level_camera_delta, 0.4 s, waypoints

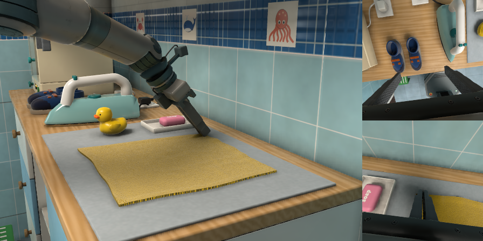R 55 267 952, 55 78 28, 45 0 -89, 4. L -444 66 1248, 0 100 0, 45 0 -89, 128. Camera 287, 0 25 97, 100 1 0

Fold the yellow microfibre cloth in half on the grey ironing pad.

R503503494499500501496 L500500500
